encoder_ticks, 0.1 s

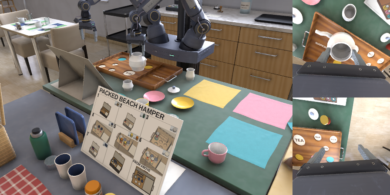R joints 27 26 0 83 -20 63 -29, 461 -458 222, 0 0 -100, 18 -98 0, 110. L joints -44 46 -13 94 -9 52 64, 427 -37 189, 0 0 -100, 41 -91 0, 71. Torso joints 575. Base. Camera 1486 924 711, -66 -56 -51, -63 77 -3
2354,2347,2053,2989,1820,2765,1721,110,1548,2573,1897,3119,1948,2639,2775,71,575,0,0,2048

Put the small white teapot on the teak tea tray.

2354,2347,2053,2989,1820,2765,1721,110,1499,2601,1890,3091,1969,2649,2859,61,575,0,0,2048
